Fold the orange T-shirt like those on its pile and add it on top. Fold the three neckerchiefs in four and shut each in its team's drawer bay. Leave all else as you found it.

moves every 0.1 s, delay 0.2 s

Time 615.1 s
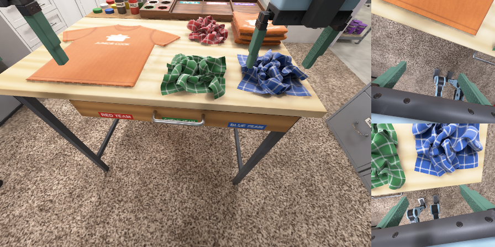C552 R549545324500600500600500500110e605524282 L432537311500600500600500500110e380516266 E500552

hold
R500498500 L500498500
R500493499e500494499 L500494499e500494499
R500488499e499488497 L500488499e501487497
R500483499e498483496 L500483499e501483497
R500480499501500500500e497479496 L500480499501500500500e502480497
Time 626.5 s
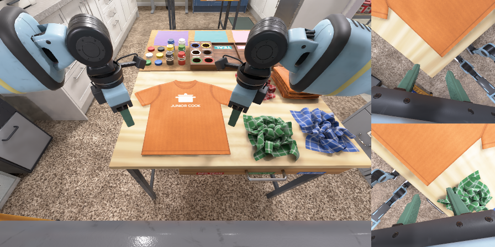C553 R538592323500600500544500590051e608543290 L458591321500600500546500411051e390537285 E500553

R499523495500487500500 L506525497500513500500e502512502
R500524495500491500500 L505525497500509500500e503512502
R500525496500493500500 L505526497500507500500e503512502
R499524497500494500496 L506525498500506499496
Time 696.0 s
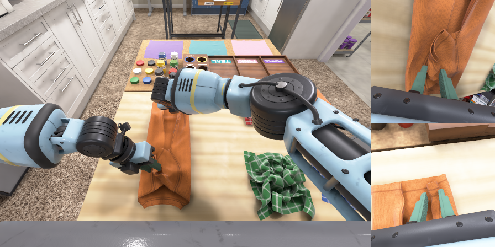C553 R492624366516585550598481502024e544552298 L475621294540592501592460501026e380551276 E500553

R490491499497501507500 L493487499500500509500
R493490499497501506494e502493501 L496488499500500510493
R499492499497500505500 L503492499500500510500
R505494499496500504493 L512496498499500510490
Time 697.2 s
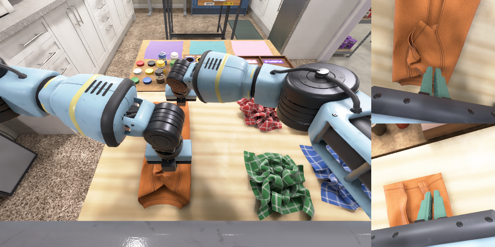C553 R497619365497593538600503501006e559549301 L492616293496600500600504502006e420542298 E500553

R503514501 L507518500
R500515502 L502517499
R498514500 L499514499
R499511499500500500508e496503500 L499511499500500500512
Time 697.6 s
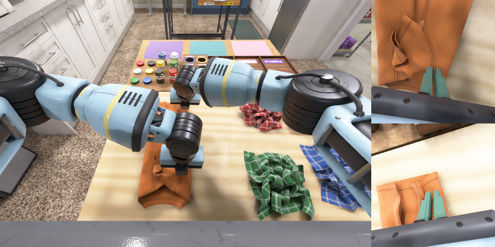C553 R498624365494593537600505501006e561552301 L496624293492600500600508501006e426546299 E500553

R500506499 L499507500
R499502500500500500515 L498502500500500500520
R499502500 L496501501
R498502500500500500507 L495501501500500499512
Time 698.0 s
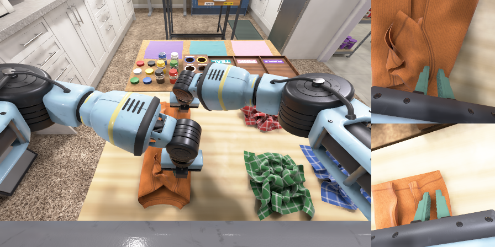C553 R497627365494592538600506502020e560553301 L495627292492600500600508501029e426548299 E500553

R496502500 L494500500
R496502500500500500507 L493500500500500500511
R494502500 L491500500
R494502501500500500507 L490500500500500500512e493495499
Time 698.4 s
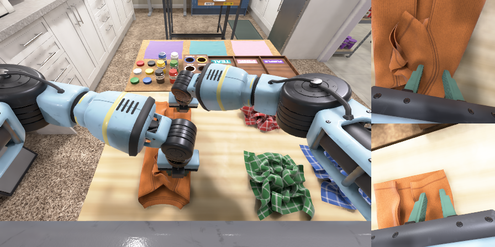C553 R496627365494592538600505502033e559553301 L493627292493600500600507501047e424548299 E500553

R494502500 L490500501
R495502500499500500507 L491500501500500500511
R494502500 L492500501
R494502499500500501507 L492500500500500500512
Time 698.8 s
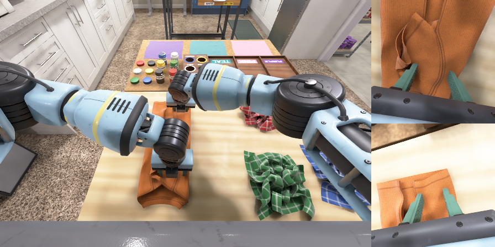C553 R494627365495592538600505502047e557553300 L489627293493600500600507501071e421547298 E500553

R494501499 L491500500
R495501500500500500507 L491500500500500501511
R496501500 L492500500
R497501500500500500507 L494499499500500500511
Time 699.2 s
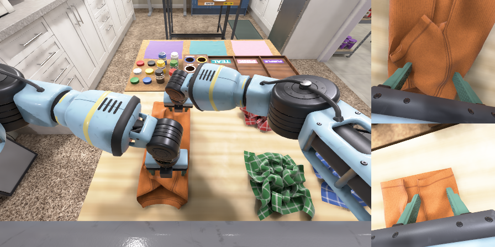C553 R492626365494592538600505502062e554554300 L485626293493600500600507501094e417546297 E500553

R497501499 L495499499
R498500499 L496498500
R499494498499500499500 L498491501500500498500
R500487496498500498500 L499482500500500496500
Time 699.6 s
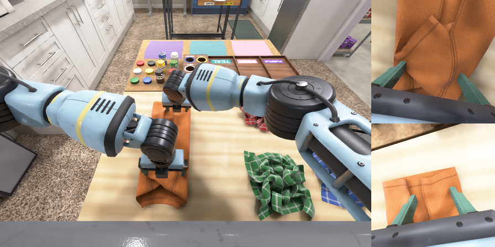C553 R490626365495592538600505502070e553554300 L483626292493600500600507501110e414546296 E500553

R501478495497500497500 L499474500500500496500
R502475495497500497500 L499472500500500496500
R502484497 L500481500e493488497
R501495499 Le499493500
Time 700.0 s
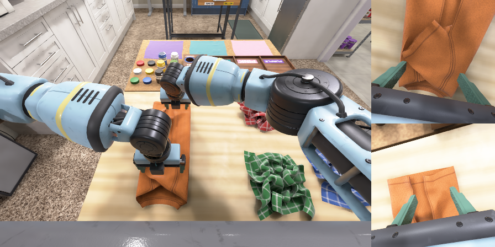C553 R491618363499594535600501502070e553549300 L482616292499600501600501501110e408541295 E500553

Re499497500
hold
R499497501
hold
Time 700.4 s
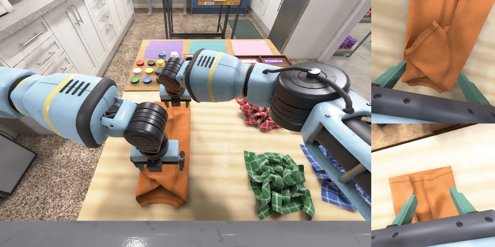C553 R491617363499594534600501502070e553548301 L482614292500600501600500501110e408539295 E500553

hold
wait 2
R499500500
hold
R500500500
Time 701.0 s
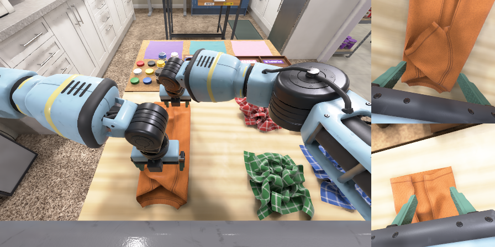C553 R491617362499594534600501502070e553548301 L482615292500600500600500501110e408539295 E500553

hold
R507497492499497499500 L496499499500504500494
R519493476498491497500 L489498497500510500500
R529490465497487496495 L485497496501515500489
R532492462496485496500 L484496495501517500500
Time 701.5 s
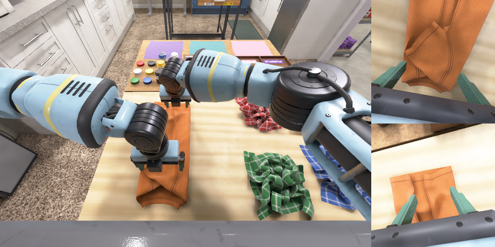C553 R493616360499594533600499505070e560546301 L481614292500600500600500496104e406539294 E500553

R530493462496485496500e542484497 L485496495501517501493
R528493463496485496500 L486497495500517501500
R525493463495485496495 L488498494500517501494
R522493464495485495500 L490498494501517500500
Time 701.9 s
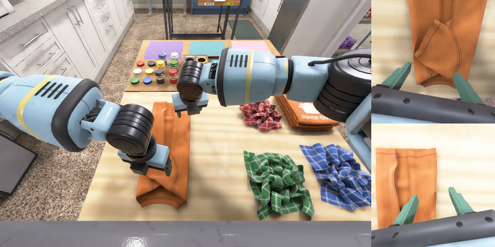C553 R506612343498596529596494527065e579539300 L474612290499600502596501471090e399537290 E500553

R518495465496486495500 L491499494501517500493
R515496466496486496500e517490494 L492499494501517500500
R512498467495485496495 L495500494501517501493
R508499467495485496500 L497500494500517501500e499495499
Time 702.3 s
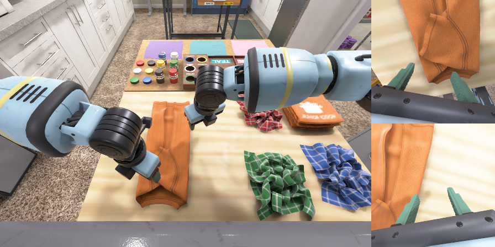C553 R515609328498597523587490548060e590535297 L470611287500600503585502447077e395536288 E500553

R504500466496485496500 L498500494500516501496
R501500468497485497500 L499501493501515501500
R499502468498484497500 L500502492501515501497
R498503469498484498500 L501501493500514501500
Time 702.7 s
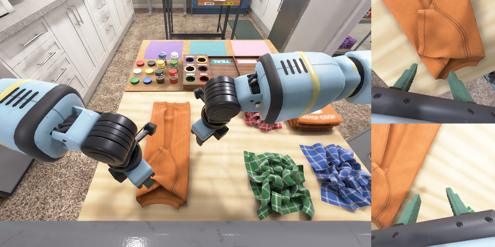C553 R518609313499599517573489568055e593533296 L468612284500600504569503428066e395535288 E500553

R498504470498484498496 L501502493500514501496
R499504471498484498500e497498501 L501503493501514500500
R498504472498484498500e494497502 L502504493501514500497e505499502
R496505473498484498500 L504504493500515501500
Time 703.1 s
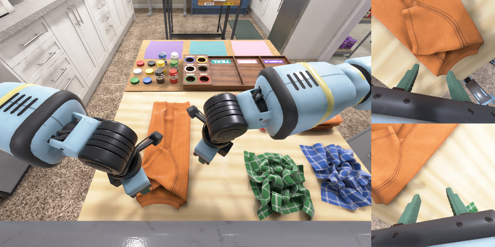C553 R518610301498599515556489582053e593534296 L469612282499600505553504416059e396535288 E500553

R494506474498484498500 L506504494500515501496
R492507474497484498500 L506505494500514501500
R490507475498484498496 L507505493501514501497
R489508475498484498500 L508505492501515501500
